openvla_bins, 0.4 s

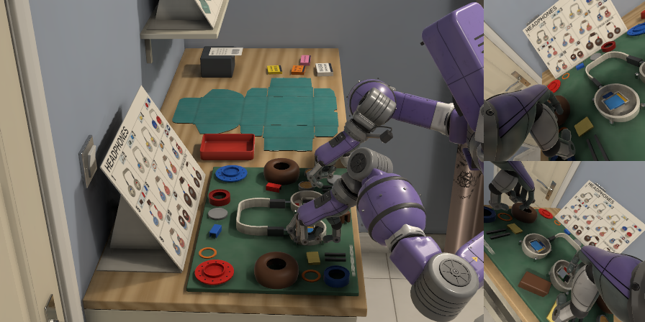R 216 62 1768, 3 87 50, -98 11 -15, 29, tips 16 17 107, 16 77 108, 6 44 74, -10 40 66. L 155 178 1568, 3 87 49, 100 -2 -2, 20, tips 16 -23 107, 17 -71 108, 6 -43 74, -10 -40 66. Base. Camera 988, -3 -87 -48

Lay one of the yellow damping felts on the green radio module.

137 121 140 127 161 146 77 128 128 128 128 128 128 128 128 128 128 128 128 128 132 139 128 126 127 52 128 128 128 128 128 128 128 128 128 128 128 128 128 128 128
